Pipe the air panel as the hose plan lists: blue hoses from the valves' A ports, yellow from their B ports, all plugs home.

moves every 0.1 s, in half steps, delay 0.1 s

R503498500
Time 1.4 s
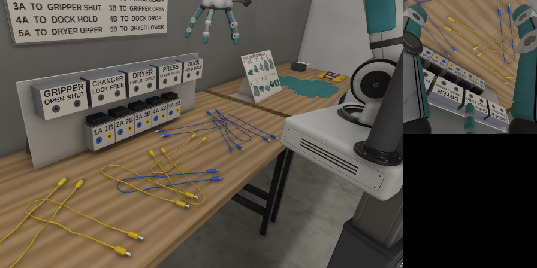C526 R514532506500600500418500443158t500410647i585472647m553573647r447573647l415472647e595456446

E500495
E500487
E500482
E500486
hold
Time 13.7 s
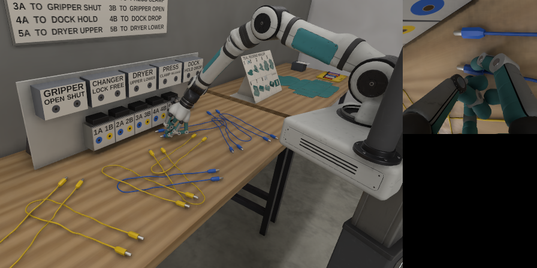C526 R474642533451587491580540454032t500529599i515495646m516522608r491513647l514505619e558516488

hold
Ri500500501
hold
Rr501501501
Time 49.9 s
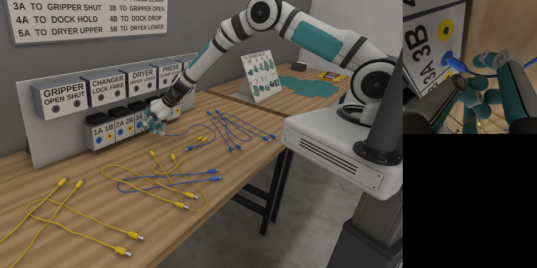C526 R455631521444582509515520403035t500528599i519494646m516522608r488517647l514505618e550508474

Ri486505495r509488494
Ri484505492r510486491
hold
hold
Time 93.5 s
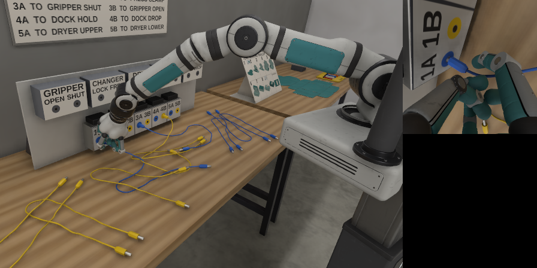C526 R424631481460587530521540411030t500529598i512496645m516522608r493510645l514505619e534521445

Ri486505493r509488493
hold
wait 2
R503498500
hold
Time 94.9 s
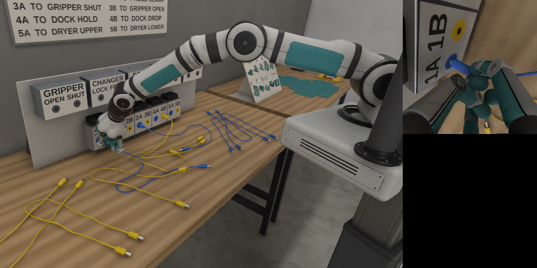C526 R422631482461587530521540411029t500528599i511501645m516522608r498511645l514505618e533525446

R481490516
R484492515i479501486
R488492514
R490494515
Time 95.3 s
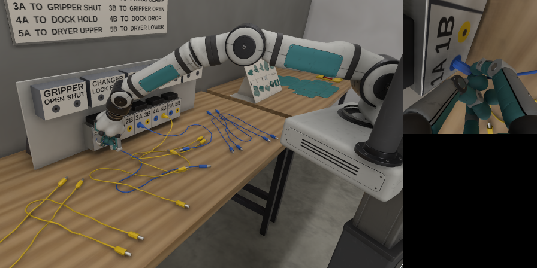C526 R421630483461587530521540411029t500529599i511501645m516522608r499511645l514505619e533527446

R490496512
R489496509
R496498505
R506498500
R510498495
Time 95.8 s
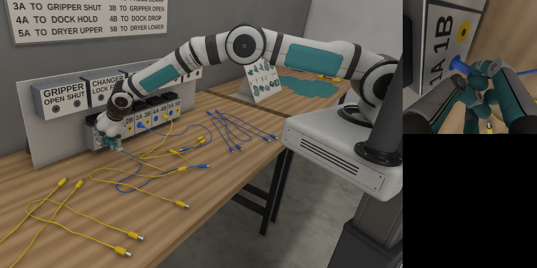C526 R422631482461587530521540411027t500529599i508498644m516522608r497507644l514505618e533525446

R510498495
R507496498i482505487
hold
hold
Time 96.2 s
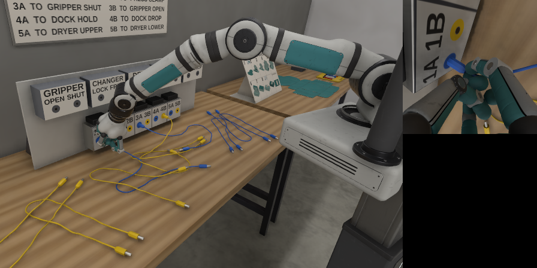C526 R423631482460587530521540411026t500529599i506495644m516522608r495504644l514505619e534523445

hold
Ri510500503r496509503
hold
Ri509500503
hold
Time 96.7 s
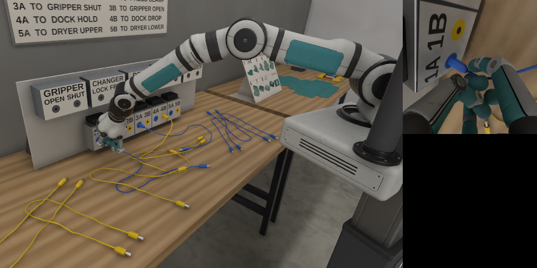C526 R423631482460587530521540411031t500528599i514495646m516522608r491512646l514505618e534523445

hold
hold
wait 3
R522482487
R542468478
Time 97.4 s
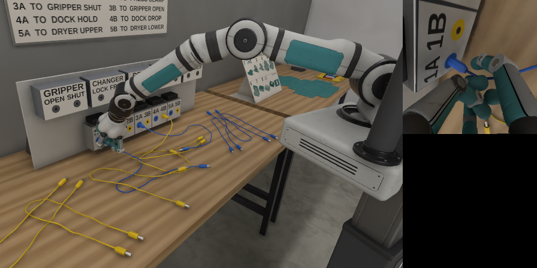C526 R424631481460587530521540411032t500529599i515495647m516522608r490513647l514505619e534520445

R566456491498502496500
R585458515498502490500
R586472550498504490500
R581488575497508492500
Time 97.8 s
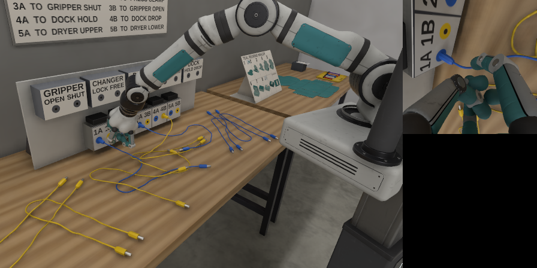C526 R438622482463588530521539410032t500529598i515495647m516522608r490513647l514505619e541502447

R576496586497512492500
R573496586495512493500
R573496586497510495500
R575498588497510495500
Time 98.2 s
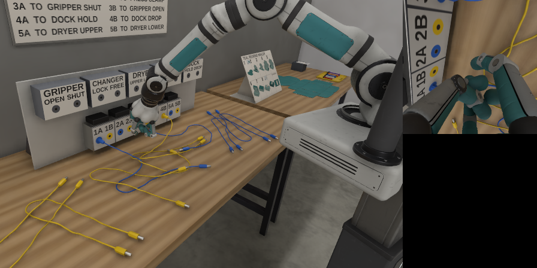C526 R455622501470591529516535408032t500529599i515495647m516522608r490513647l514505619e547497457

R573498586497510495500
R573498586497512497500
R573496586498512499500
R573496586498510499500
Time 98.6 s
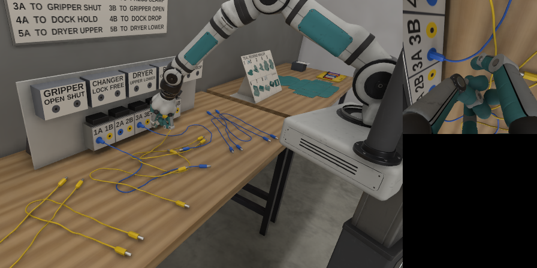C526 R471622520475592529509533406032t500529599i515495647m516522608r490513647l514505618e553494467

R575498585498510499500
R573498586499512502500
R573498586500512503500
R573498586502510501500
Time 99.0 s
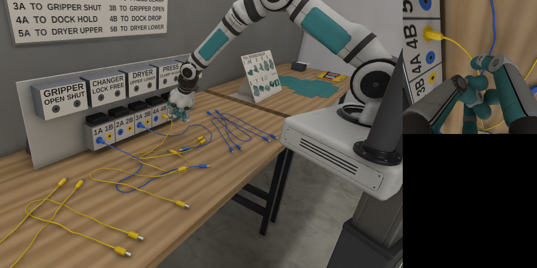C526 R487622540477593530501531405032t500529599i515495647m516522608r490513647l514505619e560493476

R575496585502510501500
R575496585502512501500
R575498588503512503500
R573498586505510504500
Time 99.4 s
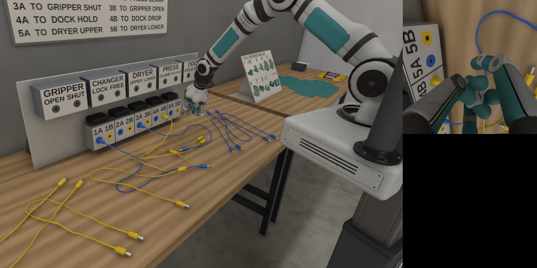C526 R505622562479592533492532406032t500528599i515495647m516522608r490513647l514505618e568495485

R575498585505510504500
R575498585505510504500
R573498586506512502500
R575498585507512504500
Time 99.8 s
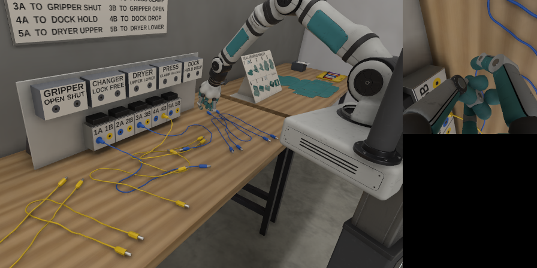C526 R519622579479590537485534407032t500529598i515495647m516522608r490513647l514505619e576498493

R575496585507510504500
R573500584507510504500
R569516580507510504500
R561530570507508501500
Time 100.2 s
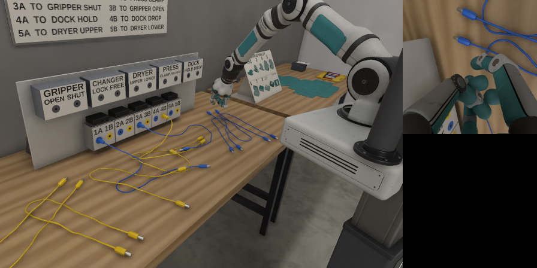C526 R534623598479588543476538411032t500529599i515495647m516522608r490513647l514505618e584504501

R539542544504506501500
R517544517
R504526501
hold
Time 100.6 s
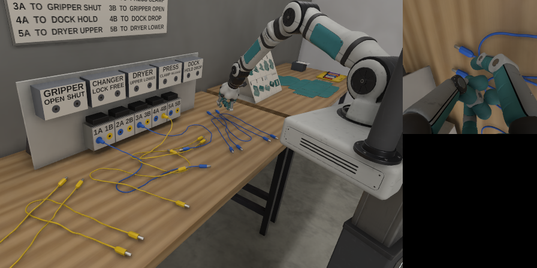C526 R541632606480587545473540412032t500529598i515495647m516522608r490513647l514505619e585512505

R501498496
hold
hold
hold
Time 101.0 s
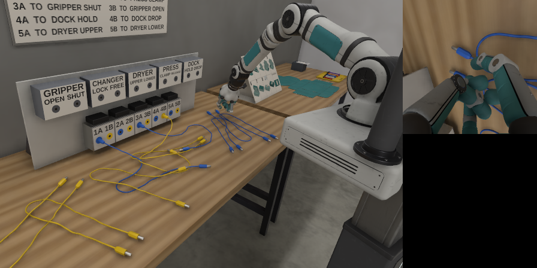C526 R541632606480587546473540413032t500529599i515495647m516522608r490513647l514505618e585512505

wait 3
R492508512500498500500
R486518525
R484526531500496500500
R485528532
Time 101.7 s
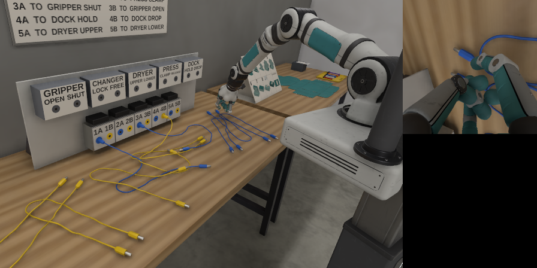C526 R539635610480587545474540412032t500529599i515495647m516522608r490513647l514505619e584520507

R490526523
R495522512502498501500
R498520506
R500518503
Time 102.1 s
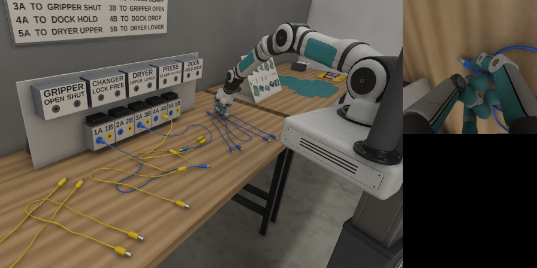C526 R537641614479587545476540412032t500528599i515495647m516522608r490513647l514505618e584530509

R500510500
hold
R501502498i502501500r500501501
Rr500502501
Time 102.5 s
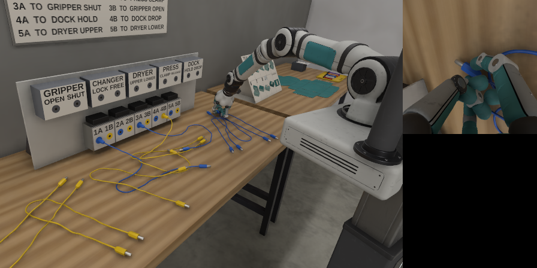C526 R537643615479586545476540412032t500529598i515494646m516522608r491512646l514505619e584531509

Ri503502501r499503501
Ri503502502r499504502
Rr498505502
Ri492505499r505495500
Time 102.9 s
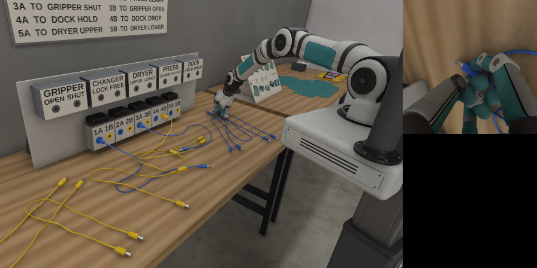C526 R537643615479586546476540412032t500529599i515495646m516522608r491513646l514505618e584531509

Ri484506491r510486492
hold
Ri487506491r510490492
Ri489508492r511493493
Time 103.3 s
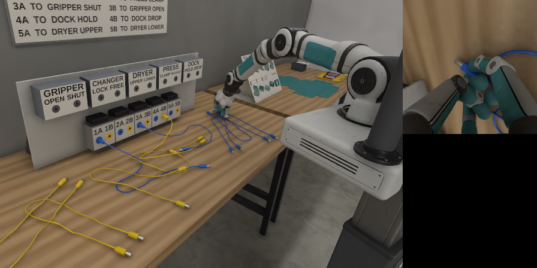C526 R537643615479587545476540412030t500529598i511495646m516522608r491509646l514505619e584532509

hold
hold
hold
hold
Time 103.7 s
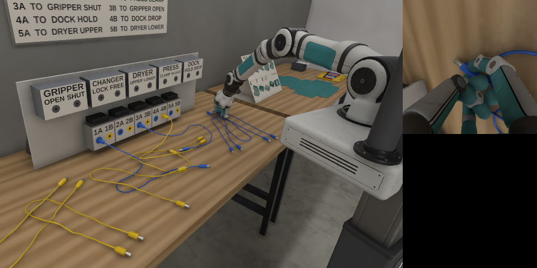C526 R537643615479587545476540412030t500529599i511495646m516522608r491509646l514505618e584531509

hold
Ri493504498r506496499
Ri482508487r514485487
Ri481508486
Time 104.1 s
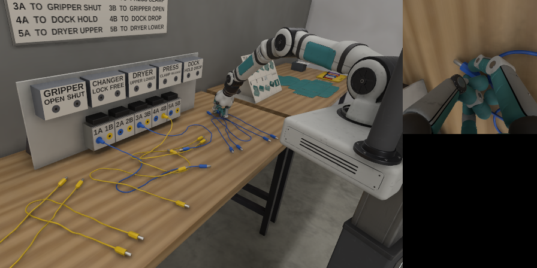C526 R537643615479586545476540412030t500529598i511494647m516522608r491509647l514505619e584531509

hold
Ri483510487r515488488
Ri484510488
hold
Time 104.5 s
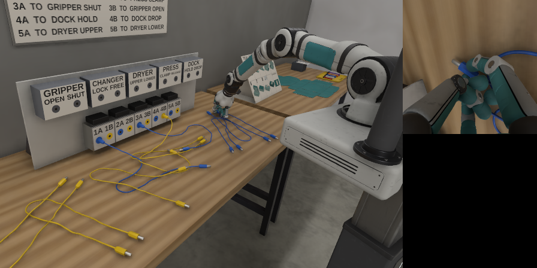C526 R537643615479587545476540412030t500529599i509493645m516522608r490507646l514505619e584532509

hold
hold
R501496498
R501494498
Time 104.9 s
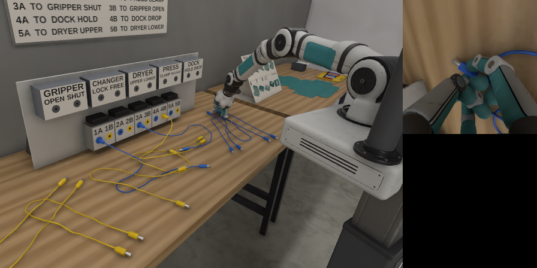C526 R537643615479587545476540412030t500529599i509493645m516522608r490507646l514505618e584531509

R501492498
R501488498
R501466498
R500442497501500498500
